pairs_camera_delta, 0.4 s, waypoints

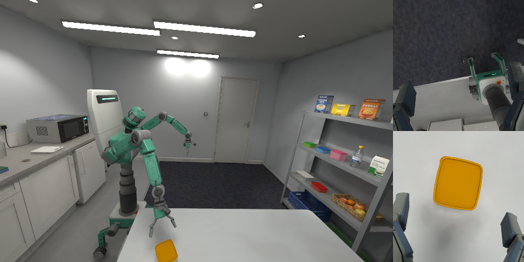R -184 560 799, 17 97 -17, -87 6 -49, 116. L -103 253 1626, -7 97 25, 5 25 -97, 116. Base. Camera 880, 6 -97 -25

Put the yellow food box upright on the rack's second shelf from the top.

R: position x=+15 y=+90 z=-15 rotation rx=+0.4 ry=+0.3 rz=-0.7 | L: position x=+0 y=+0 z=+0 | base forward=+0 left=+0 turn_left=+0.0
